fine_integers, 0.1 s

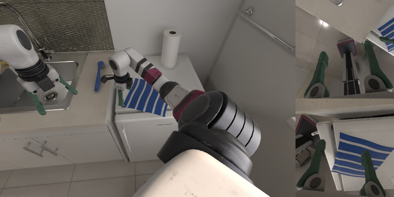R 477 -325 933, 2 0 -100, 44 -90 1, 100. L 522 -78 1095, 0 0 -100, 0 -100 0, 100. Camera 100 -58 1454, 41 -49 -77, -77 -64 0
47669,-32544,93313,30513,7144,257,10000,52236,-7792,109471,31402,20,-37,10000

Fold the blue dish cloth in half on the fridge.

47667,-31887,93013,30661,6704,-19,10000,52198,-7827,109493,31398,22,-33,10000
